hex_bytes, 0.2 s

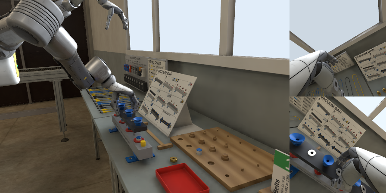R -101 297 921, 0 100 0, 93 0 36, 46, tips 14 20 134, 25 82 135, 7 82 135, -11 83 131. L -159 -91 1338, 0 100 0, -84 0 -54, 104, tips 9 10 133, 25 -112 135, 6 -113 135, -11 -113 131. Camera 415, -1 24 97, 100 5 0

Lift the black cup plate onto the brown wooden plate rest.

7FC8037D7800800800B38800800800800800800800800800800800800800800800800800800000800800800800800800800800800800800800
